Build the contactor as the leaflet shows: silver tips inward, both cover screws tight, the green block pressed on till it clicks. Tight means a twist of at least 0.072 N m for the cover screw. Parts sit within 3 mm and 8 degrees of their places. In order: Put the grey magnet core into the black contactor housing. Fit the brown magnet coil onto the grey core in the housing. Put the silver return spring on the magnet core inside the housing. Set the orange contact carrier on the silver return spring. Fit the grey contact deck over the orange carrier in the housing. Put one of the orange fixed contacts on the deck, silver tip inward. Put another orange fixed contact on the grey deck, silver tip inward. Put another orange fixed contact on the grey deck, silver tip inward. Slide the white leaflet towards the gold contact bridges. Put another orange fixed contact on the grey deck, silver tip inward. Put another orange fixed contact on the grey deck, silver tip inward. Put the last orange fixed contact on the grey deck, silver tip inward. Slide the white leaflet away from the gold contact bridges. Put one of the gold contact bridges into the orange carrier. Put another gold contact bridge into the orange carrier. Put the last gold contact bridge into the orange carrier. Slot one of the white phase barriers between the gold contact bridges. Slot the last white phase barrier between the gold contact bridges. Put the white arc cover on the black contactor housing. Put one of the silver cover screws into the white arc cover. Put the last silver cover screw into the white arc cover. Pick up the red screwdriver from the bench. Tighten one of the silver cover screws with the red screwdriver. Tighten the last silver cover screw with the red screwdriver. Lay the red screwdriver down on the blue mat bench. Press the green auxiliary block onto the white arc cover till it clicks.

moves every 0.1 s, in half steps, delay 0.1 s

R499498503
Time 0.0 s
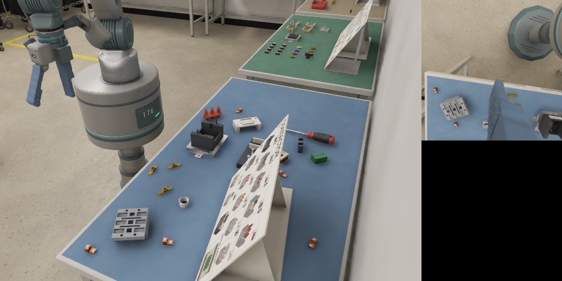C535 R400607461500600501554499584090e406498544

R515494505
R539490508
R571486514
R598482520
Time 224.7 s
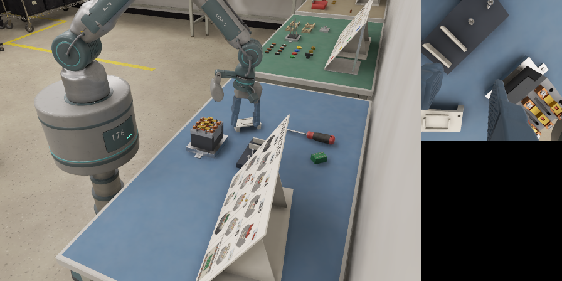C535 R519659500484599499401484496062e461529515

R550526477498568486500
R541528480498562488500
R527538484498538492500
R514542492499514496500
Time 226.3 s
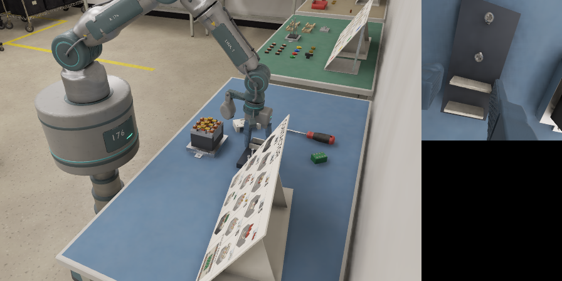C535 R530676494494600503410493543062e470543508

R497496499499500498460
R497498499499500498460
R497498499500500500460
R497496499500500500490
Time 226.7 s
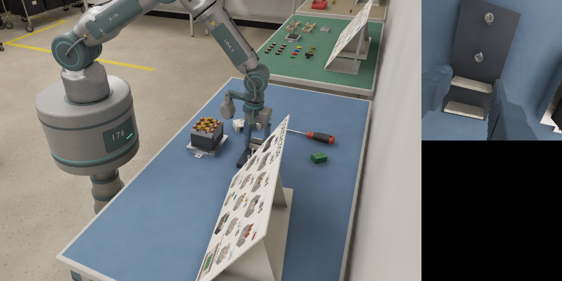C535 R530676494494600503410494543051e469542509

R496496500500500500490
R496496500500500500490
hold
hold
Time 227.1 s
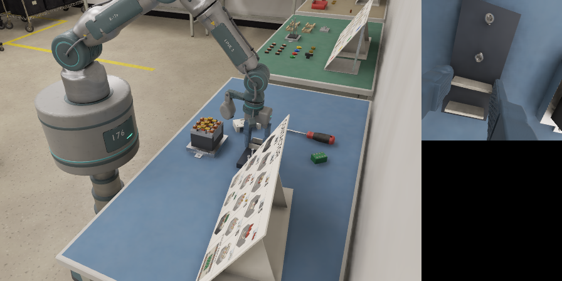C535 R530676494494600503410494543051e469542509

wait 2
R496490500
R496480500
R496468500
R496458500
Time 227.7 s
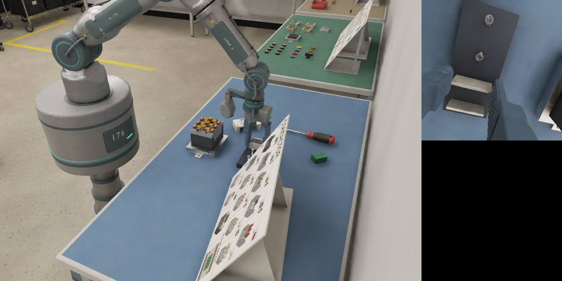C535 R530674494494600503410494543051e469541509

R494440501
R484422503
R452420512
R419432521
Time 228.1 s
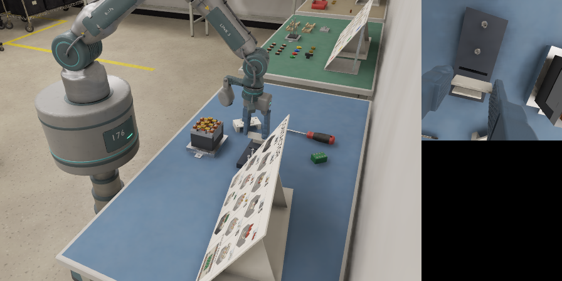C535 R528661495494600503410494543051e464534510

R393450526498500501500
R385464528
R381472530
R383476529
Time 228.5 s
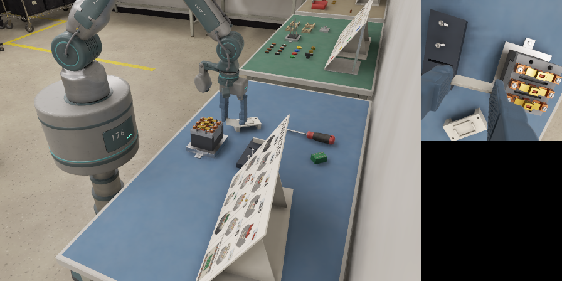C535 R507652500495600501410495543051e449519514

R391490527
R406510522498500501500
R442532514
R475540508
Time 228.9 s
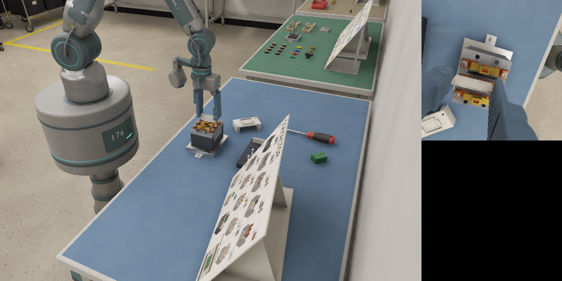C535 R486652505495600501410495543051e437510517

R494528501501500502500
hold
hold
hold
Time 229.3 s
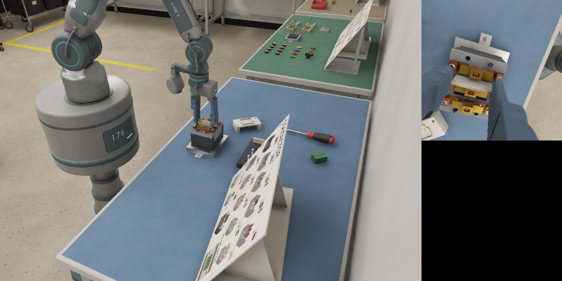C535 R485657505494600501410494543051e440511516

R498498501
hold
hold
R498502501
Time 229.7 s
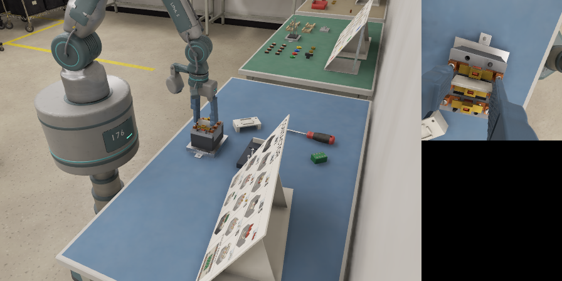C535 R485657506494600501410494543051e440511517

R500506500501500497500
R501508502
R498506501
R498506501
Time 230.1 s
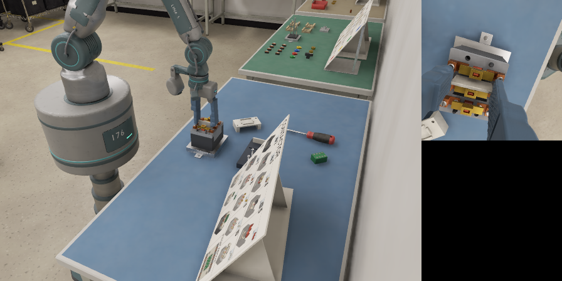C535 R485658506495600501410495543051e441512516

R497506499
hold
hold
R498498501
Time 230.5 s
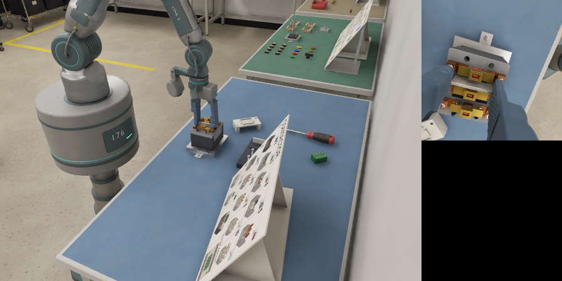C535 R485660506495600501410495543051e442513516

hold
hold
R497498499500500500515
R497498499500500500506
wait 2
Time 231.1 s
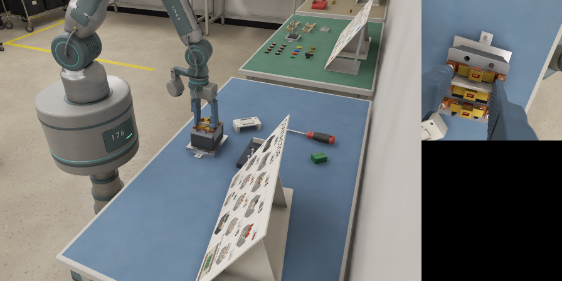C535 R486660506495600501410495543051e442513516

hold
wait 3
R496496502
R496492502
R496486500
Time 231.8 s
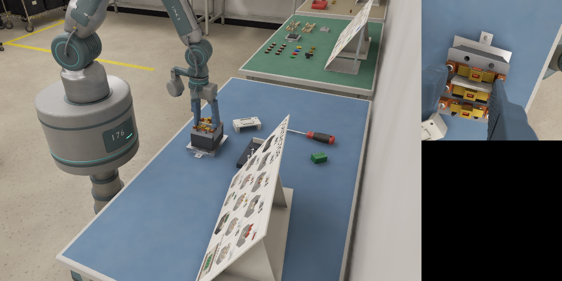C535 R486660506495600501410495543057e442513516

R497480499
R497474499
R502468499
R517456499
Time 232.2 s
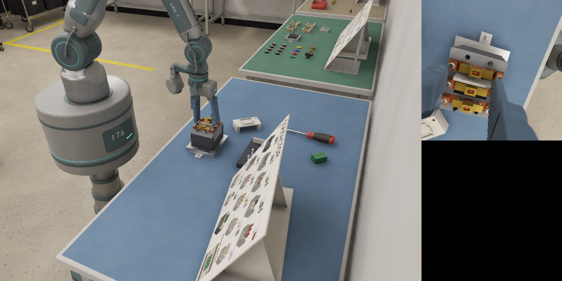C535 R485656506495600501410495543057e439511517

R539450499500500500505
R572476497
R599510495503500501500
R616534493
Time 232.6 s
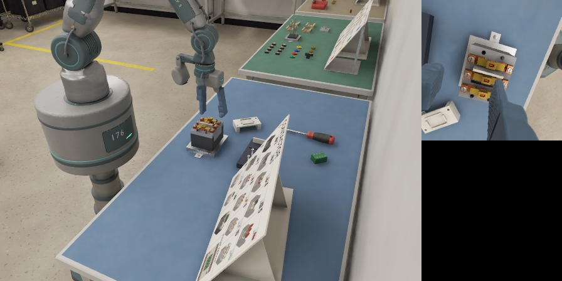C535 R493649506495600501410495543062e438510518

R619536494
R615534496500500500500
R613534495
R599546495
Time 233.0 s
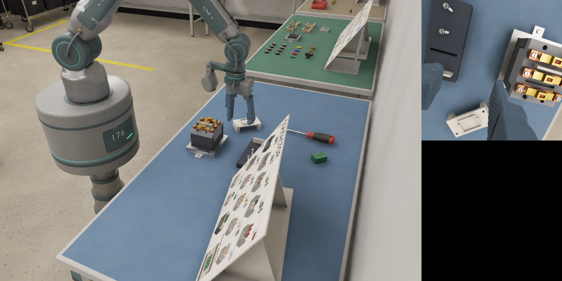C535 R517656504493600503410493543062e456524516

R580558495501500497500
R545560496
R515550499
R498528501
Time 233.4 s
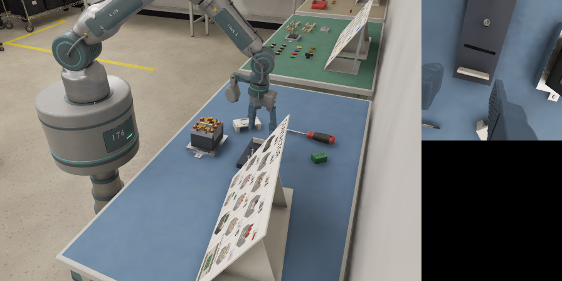C535 R534667503492600503410492543062e468539514

hold
hold
R497498499
hold
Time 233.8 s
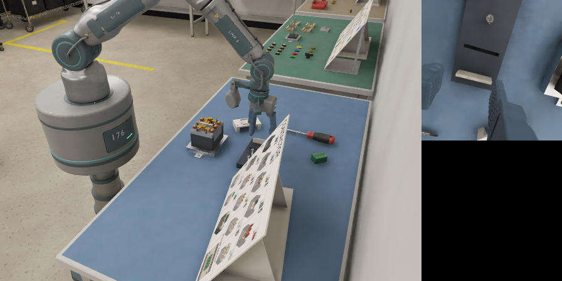C535 R534671504494600503410493543062e470541514

R496502497
R496506495
R494514496
R495524498
